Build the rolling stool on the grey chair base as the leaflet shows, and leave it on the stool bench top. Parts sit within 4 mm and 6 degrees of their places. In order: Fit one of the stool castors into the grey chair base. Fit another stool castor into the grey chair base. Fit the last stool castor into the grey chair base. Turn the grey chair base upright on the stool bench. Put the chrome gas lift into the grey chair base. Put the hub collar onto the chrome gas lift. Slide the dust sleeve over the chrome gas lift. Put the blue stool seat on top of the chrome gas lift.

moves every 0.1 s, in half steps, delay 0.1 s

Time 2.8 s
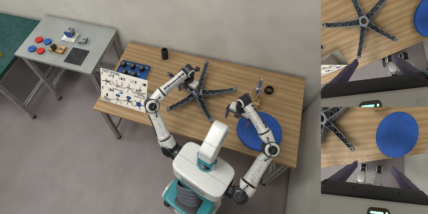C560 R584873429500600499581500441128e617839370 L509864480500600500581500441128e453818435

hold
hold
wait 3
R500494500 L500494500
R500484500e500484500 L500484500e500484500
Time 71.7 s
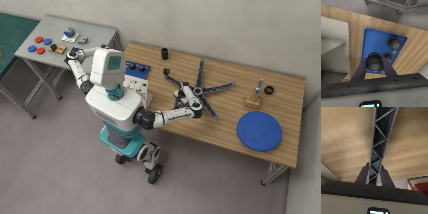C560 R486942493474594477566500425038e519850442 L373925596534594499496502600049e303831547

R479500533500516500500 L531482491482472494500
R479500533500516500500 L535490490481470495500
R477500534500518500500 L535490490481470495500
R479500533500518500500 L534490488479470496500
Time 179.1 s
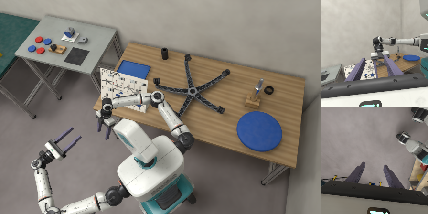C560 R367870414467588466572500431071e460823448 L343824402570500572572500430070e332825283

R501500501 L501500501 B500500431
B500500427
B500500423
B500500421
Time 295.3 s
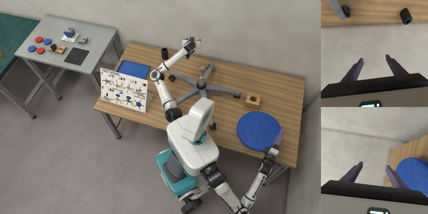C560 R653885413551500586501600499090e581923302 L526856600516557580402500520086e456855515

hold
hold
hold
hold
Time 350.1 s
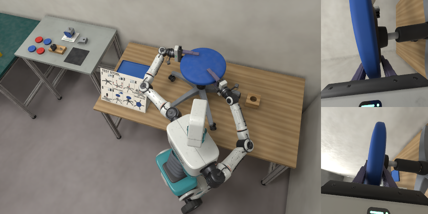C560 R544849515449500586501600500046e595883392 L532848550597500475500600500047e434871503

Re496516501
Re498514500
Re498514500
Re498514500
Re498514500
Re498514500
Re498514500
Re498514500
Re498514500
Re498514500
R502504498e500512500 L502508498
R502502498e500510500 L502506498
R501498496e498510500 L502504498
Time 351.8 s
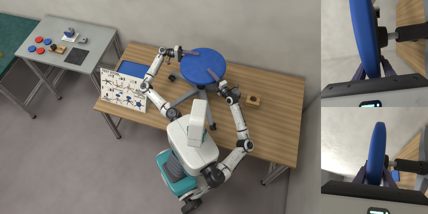C560 R544849515449500586501600500046e595883392 L532848550597500475500600500047e434872503

R501490496e498504502
Re494504503
Re494504503
Re495504505
Re495504505
Re495504505
Re495504505
Re495504505
Re495504505
Re495504505
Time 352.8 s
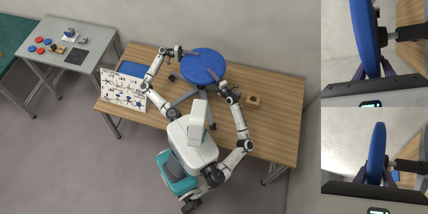C560 R544849515449500586501600500046e595883392 L532848550597500475500600500047e434872503

Re495504505
R501494496500500500540e495506505 L502496498500500500540
R501496496500500500540 L502498498500500500540
R501498496500500500540 L502498498500500500540
R502498498500500500540 L502500498500500500540
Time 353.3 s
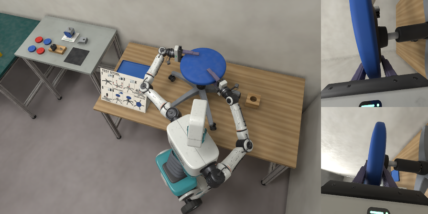C560 R544849515449500586501600500046e594884393 L532848550597500475500600500059e434873503

R502500498500500498540 L500502498500500500521
R500510502498500498500
hold
hold
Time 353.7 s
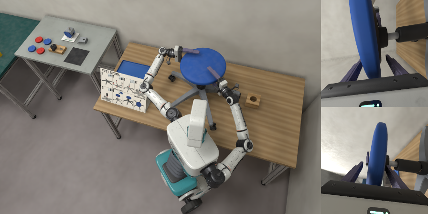C560 R544848515449500586501600500090e594884393 L533848550597500475500600500090e434872503

hold
hold
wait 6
R500504502
L500500502
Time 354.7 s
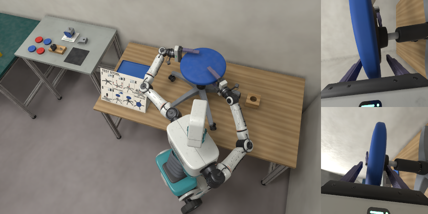C560 R544849515449501586501600500089e594884393 L532848550597500475500600500090e434873503

hold
hold
R502500498 L498500500
R503500495 L492500502
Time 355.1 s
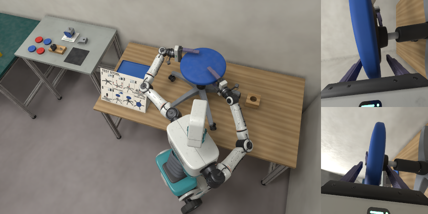C560 R544849515449501586501600500089e594884393 L532848550597500475500600500090e434872503

R509500484 L482500503
R517500472 L471500508
R525502460 L459500510
R529502451 L449498512
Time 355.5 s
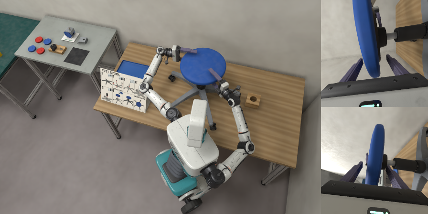C560 R548850509449501586501600500089e598886388 L526848552597500475500600500090e433873502

R530500447 L442498514
R532500445 L438500514
R534500444 L436500515
R534500442e528512448 L438498514
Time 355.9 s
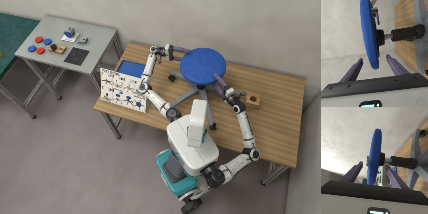C560 R554850498449501586501600500089e603889380 L514848554597500475500600500090e432873502

R536500444500500500500 L440496516500498500500
R539500448500502500500 L442492515500494500500
R541502449500506500500 L443484511500488500500
R545504450500508500500 L444476507500482500500
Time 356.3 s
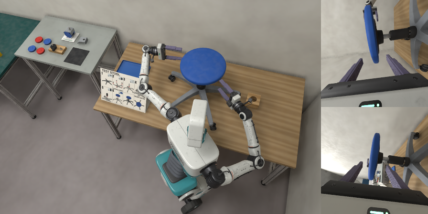C560 R564850485452501587501600500089e610892366 L499846558598500480500600500090e431872500

R548502452500508500500 L446468506500478500500
R548504456500508500500 L449464508500476500500e474508472
R547504460500508500500 L451464508500476500500
R545504461500508500500 L454466505500476500500
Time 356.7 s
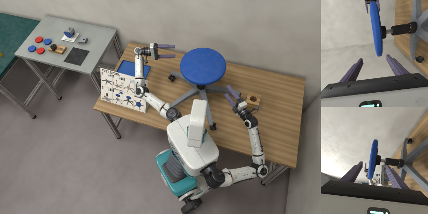C560 R574851475458500591501600500089e612895354 L487839560600500498500600500090e425873494

R536502466500506500500 L464474503500480500500
R528502474500504500500 L472482503500486500500
R518502486 L484490503500492500500
R507500495500502500500
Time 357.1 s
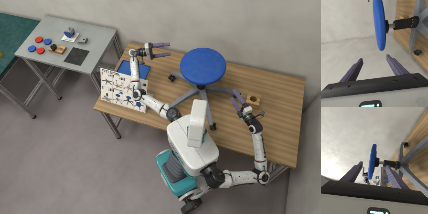C560 R580851469461500592501600500089e613896348 L481834560600501509499600500090e422873490

hold
R500500500 L500500502
hold
L500500500
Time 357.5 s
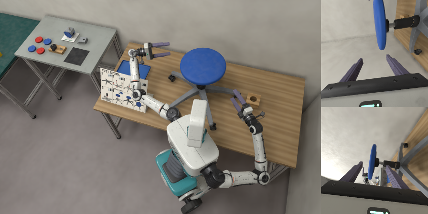C560 R581851468461500592501600500089e613896347 L481834561600500509500600500090e422873490

hold
hold
hold
hold
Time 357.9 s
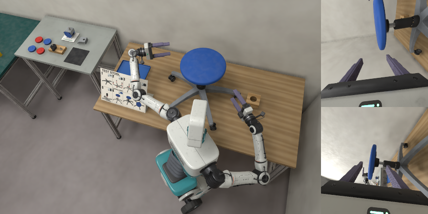C560 R581851468462500592501600500089e613896347 L481834561600500509500600500090e422873490

hold
hold
hold
hold
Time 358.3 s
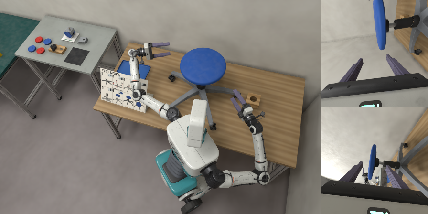C560 R581851468462500592501600500089e613896347 L481834561600500509500600500090e422873490

done
